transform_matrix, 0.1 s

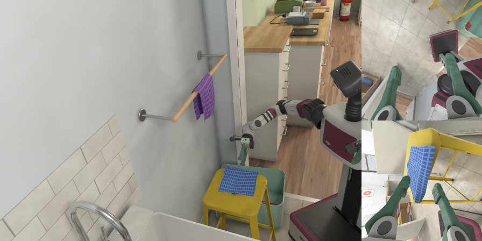R 433 -312 676, 63 67 -40, -28 -28 -92, 53. L 270 288 1013, 0 0 -100, 0 -100 0, 100. Camera 1024 827 1799, -21 -82 -54, -93 34 -15
right matrix: 0.723 -0.280 0.631 0.433 -0.691 -0.280 0.667 -0.312 -0.010 -0.918 -0.396 0.676; gripper: 0.053
left matrix: 1.000 0.000 0.001 0.270 0.000 -1.000 -0.003 0.288 0.001 0.003 -1.000 1.013; gripper: 0.100

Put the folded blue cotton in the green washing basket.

right matrix: 0.730 -0.223 0.646 0.430 -0.684 -0.227 0.693 -0.315 -0.008 -0.948 -0.318 0.664
left matrix: 1.000 0.000 0.002 0.270 0.000 -1.000 -0.003 0.288 0.002 0.003 -1.000 1.012
